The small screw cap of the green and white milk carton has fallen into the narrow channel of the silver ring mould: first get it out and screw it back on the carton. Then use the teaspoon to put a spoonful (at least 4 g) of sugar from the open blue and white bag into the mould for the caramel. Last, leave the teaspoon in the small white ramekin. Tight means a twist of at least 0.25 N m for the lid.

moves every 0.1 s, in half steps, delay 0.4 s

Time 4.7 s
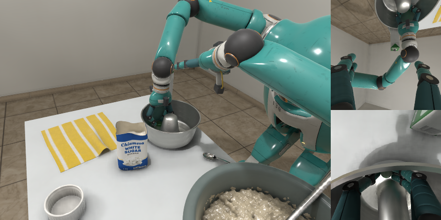C532 R501627428498600503585500552022t500479646i512517647m488519646e525525482 L531558404485551585401496485126t500575645i512426647m488426647e594545306

L500500500
Rm500496499
Rt500506498
hold
hold
R501472503e505490515 Lt500492500i500509500m500509500
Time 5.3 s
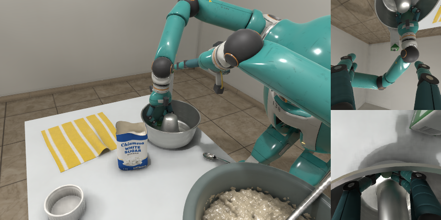C532 R501627429499600503585499552020t500481645i512516646m488518646e525525482 L531558404485551585401496485126t500575645i512426647m488426647e594545306

R500442504e509480525 Lt500488500i500512500m500512500
R500428500e511476526 Lt500489500i500511500m500511500
R501430498 Lt500498500i500501500m500501500
R500430500 Lt500489502i500507502m500507502
R499432502500494500500 Lt500500499i500502500m500502500
R497440501500462500500 Lt500499499
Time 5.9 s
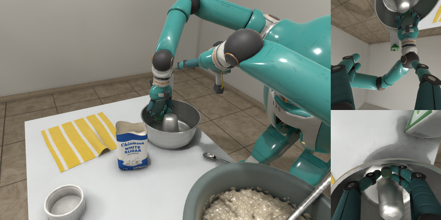C532 R501619429499600503585499552019t500481645i512516647m488518646e526522485 L531558404485551585401496485113t500566646i512436647m488436647e594545306

R497446503503428499500 Lt500497500i500503500m500503500
R493434506503412499500e511490522 Lt500484502i500512501m500512501
R492416510500410500500e514488529 Lt500497500i500502500m500502500
R490408513500408500500e516486530 Lt500506499i500495499m500495499
R490410513500408500500e515486523 L499500504t500510498
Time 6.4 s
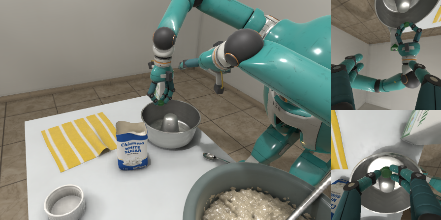C532 R501602429498600503573499568019t500481645i512516647m488518646e530516491 L531558404485550585401496485104t500561646i512441647m488441647e594545306

R493426519502408501500e512494524 L490508515502498501500i500495499m500495499
R496440526502408501500 L479514532502496501500
R498454538503408499500 L466526553503496499500
R502464544501408498500 L458536567503494499500
R504476549501408498500 L458542574503494499500
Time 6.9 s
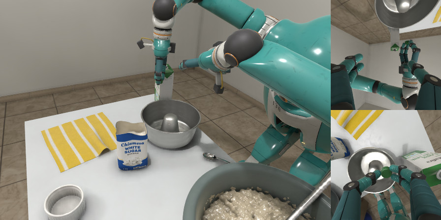C532 R499579432496600501498499600019t500481645i512516647m488518646e534513498 L531558404485550585401496485103t500560646i512440647m488440647e594545306

R506484554500408500500 L460546574504494500500
R509494559502406501500 L462552573504494500500
R506500565503406499500 L465556572503494499500
R508504568503408499500 L468558569503494499500
R508506568501408498500 L469560567503494499500
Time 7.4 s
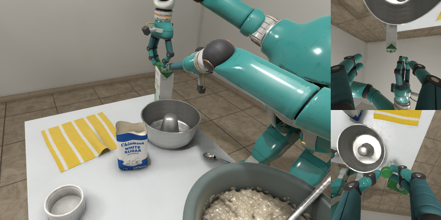C532 R500569444496600498423498564019t500481645i512516647m488518646e538513508 L521567421482548586402498481105t500561645i512439647m488439647e586548317

R510506566501408498500 L473562567503494499500
R511504565501414498500 L477558564503494499500
R507502542502446501500 L486538540
R503502514502480501500 L495512513
R501500498
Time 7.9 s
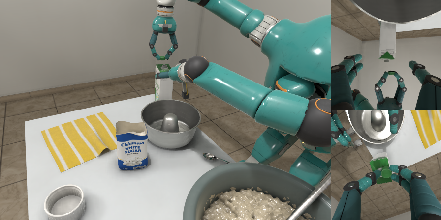C532 R502569461499600497402498482019t500481645i512516647m488518646e546518522 L512582440479546586403500476105t500561645i512439647m488439647e578557335

hold
hold
L500500500
L500500500
L497504507
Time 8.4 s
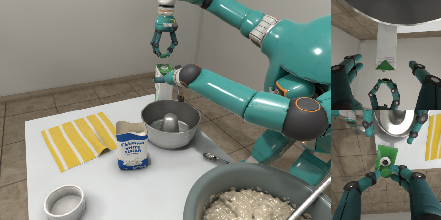C532 R503570468500600498413499451019t500481645i512516647m488518646e550522527 L510589447477545586403500474105t500561645i512439647m488439647e576561344

L495510517
L494516530
L493520540
L489522543500498500500
L489522543
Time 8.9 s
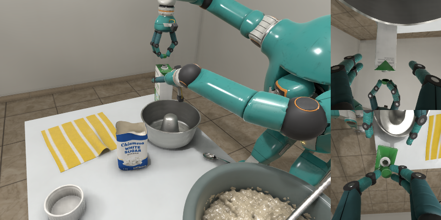C532 R503570468500600498412499452019t500481645i512516647m488518646e550522527 L509589448477545586403500474105t500561645i512439647m488439647e576561345

L489524543
L490522541
L494512526
L499504508
Ri500495499m500495498
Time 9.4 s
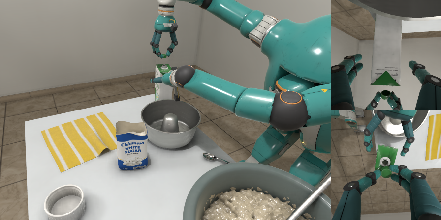C532 R503570468500600498412499452019t500481645i512516647m488518646e550522527 L507595459477545586403501474105t500561645i512439647m488439647e575564356

L500500500
Lt500495500i500504500m500504500
Lt500494500
Li500505500m500505500
Li500505500m500505500
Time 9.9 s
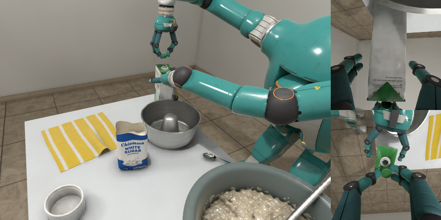C532 R503570468500600498412499452019t500481645i512516647m488518646e550522527 L506597463477545586404500474105t500561645i512439647m488439647e575565364

Li500505500m500505500
Lt500499500i500505500m500505500
Lt500498500i500505500m500505500
Lt500497500i500505500m500505500
Lt500496500i500505500m500505500
Lt500496500i500505500m500505500
Lt500496500i500505500m500505500
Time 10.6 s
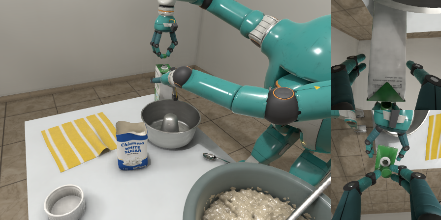C532 R503570468500600498412499452019t500481645i512516647m488518646e550522527 L506597463477545586404500474091t500555645i512448647m488448647e575565364

Lt500496500i500505500m500505500
Lt500496500i500505500m500505500
Lt500496500i500505500m500505500
Lt500496500i500505500m500505500
Lt500496500i500505500m500505500
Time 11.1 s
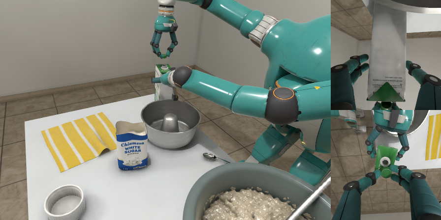C532 R503570468500600498412499452019t500481645i512516647m488518646e550522527 L506597463477545586404500474079t500550645i512455647m488455647e575565364

Lt500495500i500505500m500505500
Lt500495500i500505500m500505500
Lt500495500i500505500m500505500
Lt500495500i500505500m500501500
Li500503500m500503500
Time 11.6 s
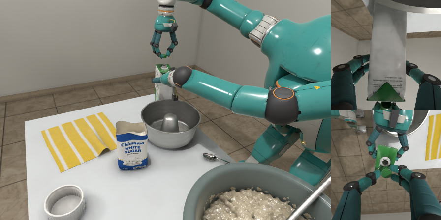C532 R503570468500600498412499452019t500481645i512516647m488518646e550522527 L506597463477545586404500474066t500544645i512462647m488462647e575565364

Lt500487498i500510498m500510498
Lt500478495i500517496m500517496
Lt500475494i500519495m500520495
Lt500475494i500520495m500521495
Ri500494498
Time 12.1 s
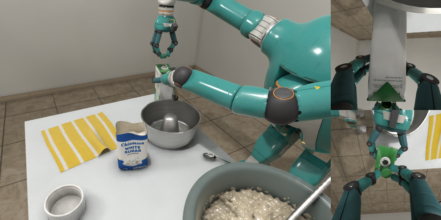C532 R503570468500600498412499452019t500481645i512516647m488518646e550522527 L506597463477545586404500474058t500540645i512466647m488465647e575565364

R503506497t500507497m500494498
R505514493i500493497 Lt500475494
R507522492
R508526490i500494498
R507524492
R502518494
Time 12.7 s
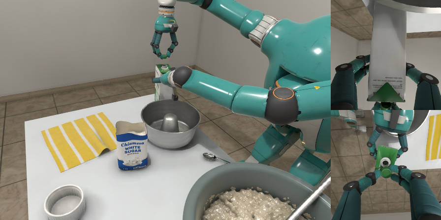C532 R504570468500600498413499452019t500481645i512516647m488518646e550522527 L506597463477545586404500474054t500538645i512467646m488467646e575565364

R501516498
R500514500
R501512503
R499512502500508500500
R498508499500542500500
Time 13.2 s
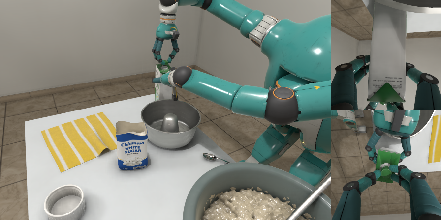C532 R505576466500600498412499452019t500481645i512516646m488518646e550522527 L506597463477545586404500474054t500538645i512467646m488467646e575565364

R498504499500578500500
R498504499500594500500
R497504501500598500500
R496502500500600500500
R496502500500600500500
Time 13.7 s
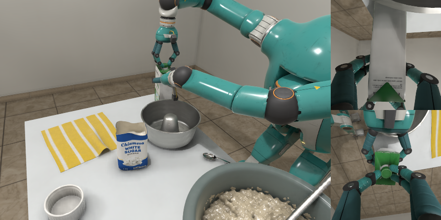C532 R505579466499600498404499471019t500481645i512516647m488517646e550522527 L506597463477545586404500474054t500538645i512467646m488467646e575565364

R495504502500600500500
R495502502500600500500
R495502502500600500500
R495502502500600500500
R497502503502600501500
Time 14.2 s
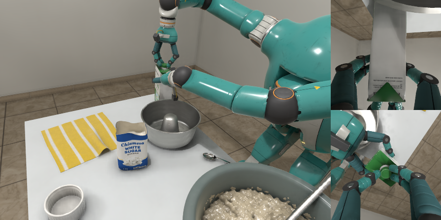C532 R504579466498600499418499557019t500480645i512515646m488517645e549522527 L506597463477545586404500474054t500538645i512467646m488467646e575565364

R499504504502600501500
R498504506500600500500
R496502505500602500500
R498502506500602500500
R499504504502600501500
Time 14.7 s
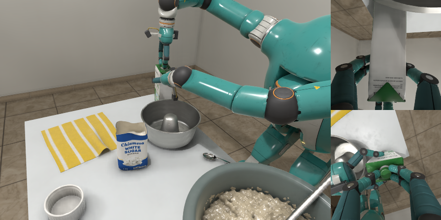C532 R504579466498600501496499600019t500480645i512514646m488517645e549522526 L506597463477545586404501474054t500538645i512467646m488467646e575565364

R500504504502600501500
R500502504500600500500
R500502504500600500500
R500502504500600500500
R501502503500600500500
